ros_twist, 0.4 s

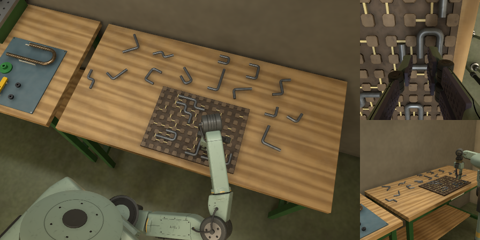R 666 -66 85, 0 0 -100, -94 -35 0, 21. Base. Camera 295 -263 1332, 29 27 -92, 63 -78 -3

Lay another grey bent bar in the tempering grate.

twist: {linear: {x: 0.000, y: 0.000, z: 0.000}, angular: {x: 0.00, y: 0.00, z: 0.00}}
gripper: {position: 0.021}
cmd_vel: {linear: {x: 0.015, y: 0.021}, angular: {z: 0.056}}
